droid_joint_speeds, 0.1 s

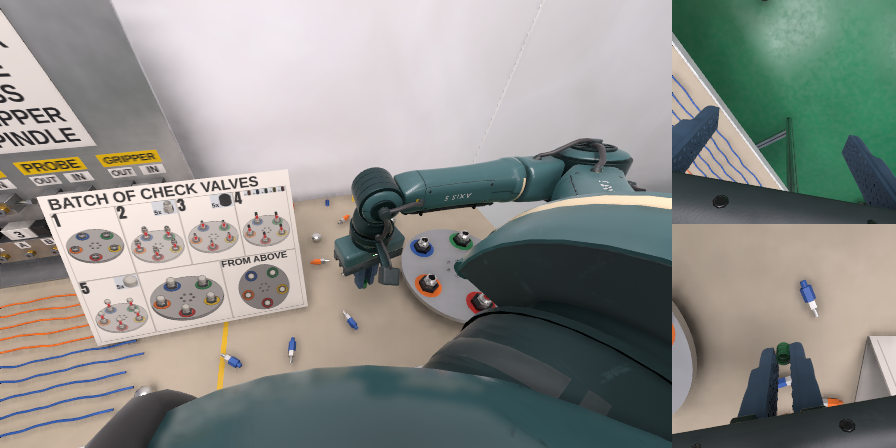R joints 59 71 -72 138 -105 89 -105, 297 -250 104, 0 1 -100, 17 99 1, 12. L joints 102 108 -78 132 -77 110 -129, 237 424 265, 0 0 -100, -42 91 0, 110. Torso joints 454. Base. Head -34 45. Camera 97 -46 535, 59 -40 -70, -56 -83 0

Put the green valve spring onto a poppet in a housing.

[-0.07, 0.61, 0.09, -0.17, 0.20, -0.21, -0.33, 0.91, 0.00, 0.00, 0.00, 0.00, 0.00, 0.00, 0.00, 0.00, 0.000, 0.000, 0.000, 0.00, 0.00, 0.00]
